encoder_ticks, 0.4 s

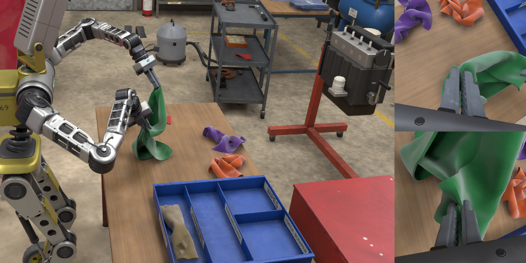R joints 63 38 -59 119 57 -84 -25, 469 -74 213, 46 32 -83, 87 0 49, 6. L joints 114 43 -101 102 94 -57 24, 532 98 326, 48 -37 -79, -62 -79 0, 5. Torso joints 431. Base. Camera 224 -1705 1130, 24 84 -49, 97 -23 7
2768,2480,1378,3399,2697,1096,1761,6,3345,2534,901,3210,3114,1399,2321,5,431,0,0,2048

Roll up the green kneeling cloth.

2825,2491,1439,3385,2769,1092,1715,5,3389,2579,912,3218,3162,1376,2280,7,432,0,0,2048
